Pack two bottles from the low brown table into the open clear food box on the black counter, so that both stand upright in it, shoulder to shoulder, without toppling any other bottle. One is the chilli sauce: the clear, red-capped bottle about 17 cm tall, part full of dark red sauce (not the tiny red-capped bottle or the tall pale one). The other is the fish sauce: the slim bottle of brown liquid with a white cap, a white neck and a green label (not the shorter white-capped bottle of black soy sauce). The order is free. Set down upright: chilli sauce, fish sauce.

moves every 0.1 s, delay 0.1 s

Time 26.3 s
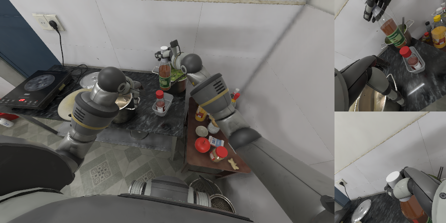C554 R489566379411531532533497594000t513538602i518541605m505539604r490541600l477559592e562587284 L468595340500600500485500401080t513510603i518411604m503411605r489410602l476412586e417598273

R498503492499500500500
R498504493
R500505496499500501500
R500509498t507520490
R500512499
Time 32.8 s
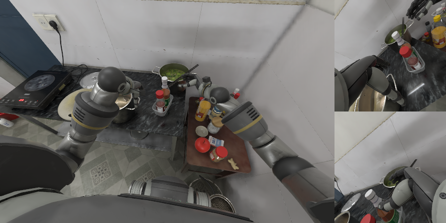C554 R519591364410531531533499594062t512502604i517576606m503576605r490577602l477578590e590591262 L468596340500600500485500401080t513510603i518411604m503411605r489410602l476412586e417598273

hold
hold
hold
hold
hold
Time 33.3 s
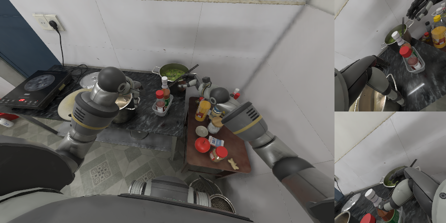C554 R519591364410531531533499594062t512502604i517576606m503576605r490577602l477578590e590591262 L468595340500600500485500401080t513510603i518411604m503411605r489410602l476412586e417598273

hold
hold
hold
hold
hold
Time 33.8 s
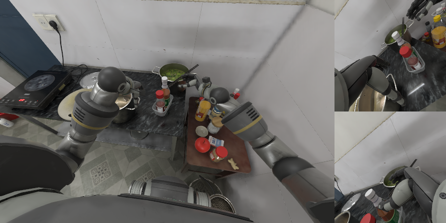C554 R519591364410531531533499594062t512502604i517576606m503576605r490577602l477578590e590591262 L468595340500600500485500401080t513510603i518411604m503411605r489410602l476412586e417598273

done
